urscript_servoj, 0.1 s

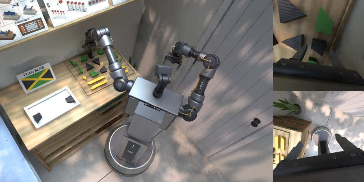R joints 139 3 -113 99 -61 45 -172, 456 -26 274, 0 0 -100, 0 -100 0, 110. L joints -44 138 -31 83 -4 39 96, 424 689 65, 0 0 -100, 52 86 0, 72. Torso joints 681. Base. Camera -751 63 1574, 54 5 -84, 35 -92 17
servoj([2.4224, 0.0448, -1.9723, 1.7217, -1.0730, 0.7880, -3.0082]) # right
rq_move(0) # right
servoj([-0.7676, 2.4144, -0.5439, 1.4526, -0.0635, 0.6864, 1.6831]) # left
rq_move(89) # left
set_torso([0.681])
set_base([0.000, 0.000, 0.0000])

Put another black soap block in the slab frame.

servoj([-0.7704, 2.4108, -0.5417, 1.4524, -0.0627, 0.6819, 1.6844]) # left
set_base([0.000, 0.000, 0.0001])
